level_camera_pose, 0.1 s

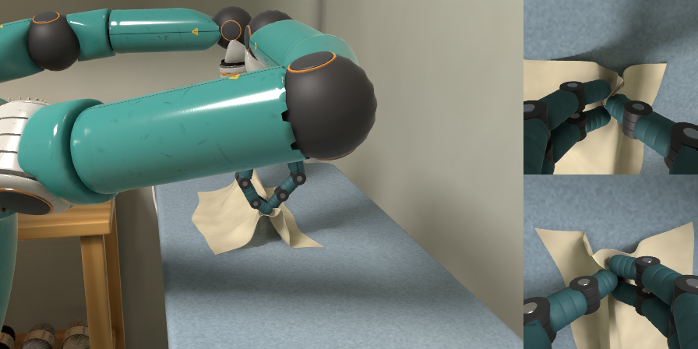R 13 304 836, 0 100 0, -98 -1 -18, 0, tips 0 -4 142, 12 7 144, -12 8 145. L -25 305 1060, 10 99 3, 98 -10 17, 0, tips 0 5 144, 12 -8 145, -12 -7 145. Camera 1245, 0 30 95, 100 0 0
R503576459500600500402499482000t500500500i500500500m500500500 L494576515510599503598490517000t500500500i500500500m500500500

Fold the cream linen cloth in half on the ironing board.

R510570463500600499402500483000t500507497i500493497m500493497 L500570519523597506596476516000t500489495i500510496m500509496
